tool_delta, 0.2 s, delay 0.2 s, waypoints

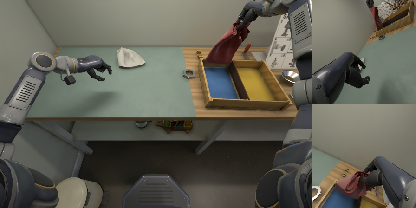R 373 294 640, -20 95 26, 5 -25 97, 0, tips 14 37 125, 17 53 126, 6 45 63, -10 43 56, -22 42 51. L -239 438 471, 25 94 25, -70 35 -62, 16, tips 15 -25 124, 15 -69 125, 6 -44 74, -10 -40 66, -22 -39 60. Base. Head 0 55. Camera 1427, 0 82 57, 100 0 0

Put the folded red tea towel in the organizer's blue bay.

R493496523500500500501t505536482i507465482m500500501r500500500l500500500 L500500500500500500501t500501500i500500500m500500501r500500501l500500499 B500500500
